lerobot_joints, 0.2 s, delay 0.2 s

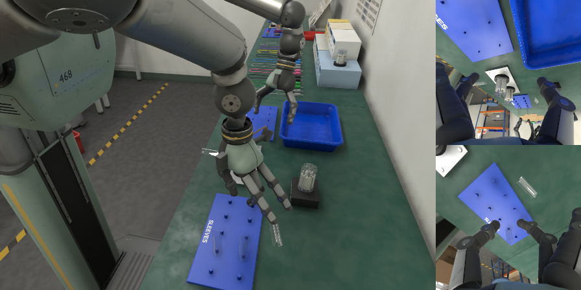R joints 113 12 -122 107 -61 9 -147, 494 -57 121, 9 -5 -100, 85 -52 10, 30, tips 0 -24 146, 23 103 129, 0 23 147, -23 101 131. L joints 102 54 -118 83 -71 31 -84, 529 345 106, -15 -34 -93, 92 -39 0, 105, tips 0 62 145, 23 -102 129, 0 -61 147, -23 -102 129. Torso joints 732. Base. Camera 560 -491 568, -21 79 -58, 97 24 -3
{"right_j1.pos": 112.7, "right_j2.pos": 12.5, "right_j3.pos": -121.8, "right_j4.pos": 107.1, "right_j5.pos": -61.5, "right_j6.pos": 8.8, "right_j7.pos": -147.0, "right_grip.pos": 24, "right_thumb_x.pos": 0.0, "right_thumb_y.pos": -24.4, "right_thumb_z.pos": 145.5, "right_index_x.pos": 23.0, "right_index_y.pos": 102.5, "right_index_z.pos": 128.9, "right_middle_x.pos": 0.0, "right_middle_y.pos": 23.1, "right_middle_z.pos": 147.0, "right_ring_x.pos": -23.0, "right_ring_y.pos": 100.7, "right_ring_z.pos": 130.9, "left_j1.pos": 101.8, "left_j2.pos": 54.3, "left_j3.pos": -117.8, "left_j4.pos": 82.6, "left_j5.pos": -70.5, "left_j6.pos": 30.8, "left_j7.pos": -83.9, "left_grip.pos": 83, "left_thumb_x.pos": 0.0, "left_thumb_y.pos": 62.4, "left_thumb_z.pos": 145.1, "left_index_x.pos": 23.0, "left_index_y.pos": -102.4, "left_index_z.pos": 129.3, "left_middle_x.pos": 0.0, "left_middle_y.pos": -60.5, "left_middle_z.pos": 147.0, "left_ring_x.pos": -23.0, "left_ring_y.pos": -102.4, "left_ring_z.pos": 129.2, "t1.pos": 732.1, "forward.pos": 0.0, "left.pos": 0.0, "turn_left.pos": 0.0}

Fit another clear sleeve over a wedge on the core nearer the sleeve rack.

{"right_j1.pos": 113.4, "right_j2.pos": 20.3, "right_j3.pos": -126.4, "right_j4.pos": 109.3, "right_j5.pos": -59.4, "right_j6.pos": 6.1, "right_j7.pos": -157.3, "right_grip.pos": 23, "right_thumb_x.pos": 0.0, "right_thumb_y.pos": -24.5, "right_thumb_z.pos": 145.5, "right_index_x.pos": 23.0, "right_index_y.pos": 102.6, "right_index_z.pos": 128.8, "right_middle_x.pos": 0.0, "right_middle_y.pos": 23.3, "right_middle_z.pos": 146.9, "right_ring_x.pos": -23.0, "right_ring_y.pos": 103.2, "right_ring_z.pos": 128.5, "left_j1.pos": 101.8, "left_j2.pos": 54.3, "left_j3.pos": -117.9, "left_j4.pos": 82.4, "left_j5.pos": -70.5, "left_j6.pos": 30.9, "left_j7.pos": -84.0, "left_grip.pos": 84, "left_thumb_x.pos": 0.0, "left_thumb_y.pos": 62.8, "left_thumb_z.pos": 145.0, "left_index_x.pos": 23.0, "left_index_y.pos": -102.3, "left_index_z.pos": 129.4, "left_middle_x.pos": 0.0, "left_middle_y.pos": -61.3, "left_middle_z.pos": 146.9, "left_ring_x.pos": -23.0, "left_ring_y.pos": -102.3, "left_ring_z.pos": 129.3, "t1.pos": 732.1, "forward.pos": 0.0, "left.pos": -0.2, "turn_left.pos": 0.0}
